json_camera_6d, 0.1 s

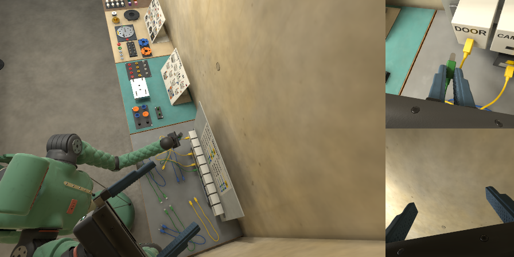R -36 110 326, 76 -54 36, 56 82 5, 110. L -103 68 1578, 32 -14 94, 38 92 1, 13. Base. Camera 2463, 10 -45 -89
{"right": {"position": [-0.036, 0.110, 0.326], "rotation": [0.325, -0.163, -0.932, 0.563, 0.825, 0.053], "gripper": 0.110}, "left": {"position": [-0.103, 0.068, 1.578], "rotation": [0.866, -0.354, -0.352, 0.381, 0.924, 0.010], "gripper": 0.013}, "base": [0.000, 0.000, 0.000]}

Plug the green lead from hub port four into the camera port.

{"right": {"position": [-0.036, 0.110, 0.326], "rotation": [0.325, -0.163, -0.932, 0.564, 0.824, 0.052], "gripper": 0.110}, "left": {"position": [-0.102, 0.087, 1.565], "rotation": [0.927, -0.173, -0.333, 0.266, 0.929, 0.256], "gripper": 0.000}, "base": [0.000, 0.000, 0.000]}
